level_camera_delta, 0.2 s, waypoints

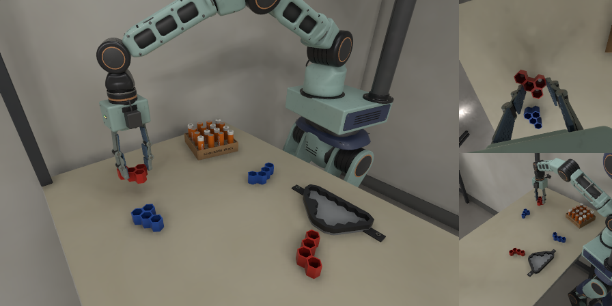R -249 382 598, -1 100 0, 75 1 66, 52. Base. Camera 462, 0 50 87, 100 0 0

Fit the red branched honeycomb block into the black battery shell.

R552486489501478499491
